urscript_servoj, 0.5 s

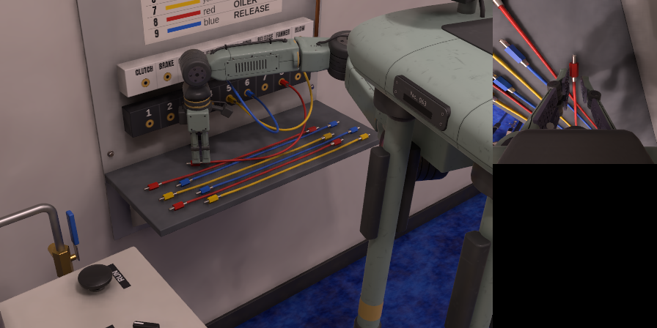R joints 13 100 -92 94 95 -88 8, 690 297 837, 8 -3 -100, 95 -29 8, 19. Torso joints 613. Base. Camera -605 657 1637, 80 -30 -53, -35 -94 -1
servoj([0.2246, 1.7465, -1.6084, 1.6432, 1.6606, -1.5421, 0.1408])
rq_move(214)
set_torso([0.613])
set_base([0.000, 0.000, 0.0000])

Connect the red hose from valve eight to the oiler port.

servoj([0.2070, 1.7393, -1.6278, 1.6177, 1.6385, -1.5480, 0.1257])
